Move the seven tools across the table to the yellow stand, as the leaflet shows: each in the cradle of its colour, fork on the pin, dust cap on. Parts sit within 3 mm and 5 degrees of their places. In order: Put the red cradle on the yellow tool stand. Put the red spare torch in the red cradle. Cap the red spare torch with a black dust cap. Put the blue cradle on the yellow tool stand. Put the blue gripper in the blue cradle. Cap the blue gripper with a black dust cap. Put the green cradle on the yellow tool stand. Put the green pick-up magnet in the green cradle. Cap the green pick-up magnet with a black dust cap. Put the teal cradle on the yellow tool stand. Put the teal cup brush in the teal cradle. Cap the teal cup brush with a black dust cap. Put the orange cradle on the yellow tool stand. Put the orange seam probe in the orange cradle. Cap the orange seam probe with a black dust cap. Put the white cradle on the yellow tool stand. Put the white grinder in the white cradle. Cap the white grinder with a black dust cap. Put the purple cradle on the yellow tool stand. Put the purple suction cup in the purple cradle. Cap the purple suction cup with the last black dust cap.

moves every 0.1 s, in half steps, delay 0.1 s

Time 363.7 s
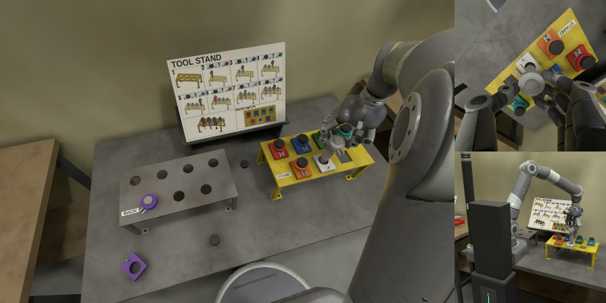C557 R588642350497600502414497550042t500468675i530529678m500534679r470520676e544533271

R501508498m500480494
R499508497
R498508499
R500508500
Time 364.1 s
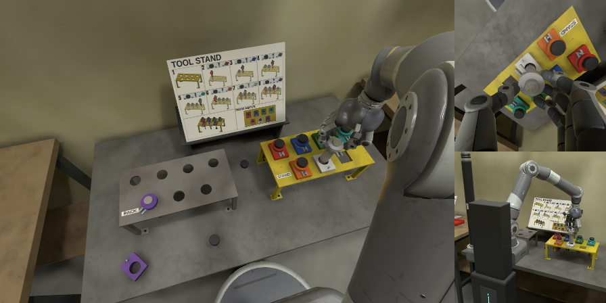C557 R588645350497600502414497550042t500468675i530529678m500534679r470520676e544533271

R500508500
R500508500
R498508499
R498510499
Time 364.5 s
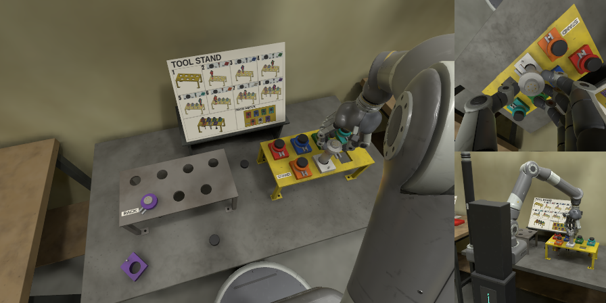C557 R588647350497600502414497550042t500468675i530529678m500534679r470520676e544534273

R501510498
R501508498
R500506500
R498508499
